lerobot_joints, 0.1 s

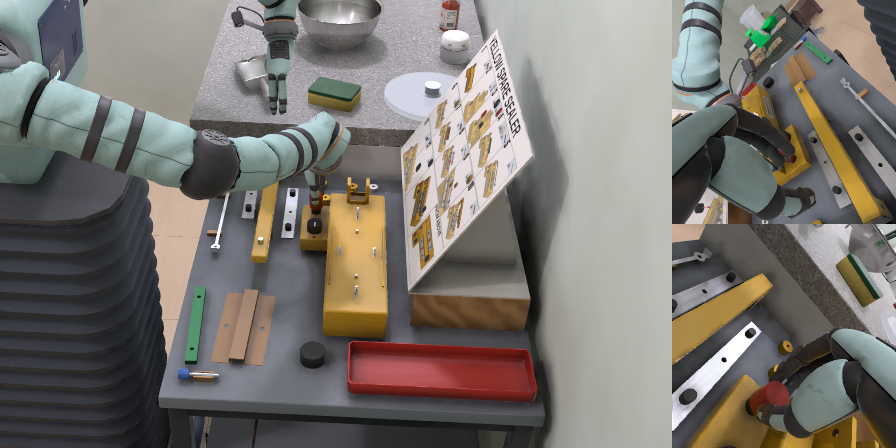R joints 71 14 -81 61 111 -49 -29, 464 107 868, 0 0 -100, -1 100 0, 17, tips 13 23 104, 18 54 106, 3 53 105. L joints 72 85 -87 118 128 -43 -40, 381 229 986, 0 0 -100, -17 98 0, 33, tips 13 -16 104, 18 -62 105, 3 -62 105. Torso joints 321. Base. Camera 515 -1179 1769, -1 80 -60, 100 4 4
{"right_j1.pos": 71.4, "right_j2.pos": 14.0, "right_j3.pos": -80.8, "right_j4.pos": 61.3, "right_j5.pos": 111.3, "right_j6.pos": -48.6, "right_j7.pos": -28.9, "right_grip.pos": 22, "right_thumb_x.pos": 12.6, "right_thumb_y.pos": 23.4, "right_thumb_z.pos": 104.2, "right_index_x.pos": 18.0, "right_index_y.pos": 53.7, "right_index_z.pos": 105.5, "right_middle_x.pos": 3.2, "right_middle_y.pos": 53.0, "right_middle_z.pos": 105.1, "left_j1.pos": 71.7, "left_j2.pos": 84.5, "left_j3.pos": -86.9, "left_j4.pos": 118.1, "left_j5.pos": 128.2, "left_j6.pos": -43.1, "left_j7.pos": -39.5, "left_grip.pos": 40, "left_thumb_x.pos": 12.6, "left_thumb_y.pos": -16.5, "left_thumb_z.pos": 104.2, "left_index_x.pos": 18.1, "left_index_y.pos": -61.6, "left_index_z.pos": 104.8, "left_middle_x.pos": 3.3, "left_middle_y.pos": -61.7, "left_middle_z.pos": 105.2, "t1.pos": 321.0, "forward.pos": 0.0, "left.pos": 0.0, "turn_left.pos": 0.0}

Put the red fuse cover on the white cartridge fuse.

{"right_j1.pos": 71.1, "right_j2.pos": 13.8, "right_j3.pos": -80.8, "right_j4.pos": 61.1, "right_j5.pos": 111.1, "right_j6.pos": -48.4, "right_j7.pos": -29.2, "right_grip.pos": 3, "right_thumb_x.pos": 13.7, "right_thumb_y.pos": 34.1, "right_thumb_z.pos": 100.8, "right_index_x.pos": 17.6, "right_index_y.pos": 45.0, "right_index_z.pos": 102.7, "right_middle_x.pos": 3.4, "right_middle_y.pos": 49.7, "right_middle_z.pos": 104.0, "left_j1.pos": 71.7, "left_j2.pos": 84.5, "left_j3.pos": -86.9, "left_j4.pos": 118.1, "left_j5.pos": 128.1, "left_j6.pos": -43.1, "left_j7.pos": -39.5, "left_grip.pos": 40, "left_thumb_x.pos": 12.7, "left_thumb_y.pos": -16.3, "left_thumb_z.pos": 104.2, "left_index_x.pos": 18.1, "left_index_y.pos": -61.7, "left_index_z.pos": 104.8, "left_middle_x.pos": 3.4, "left_middle_y.pos": -61.3, "left_middle_z.pos": 104.8, "t1.pos": 321.0, "forward.pos": -0.1, "left.pos": -0.1, "turn_left.pos": 0.0}
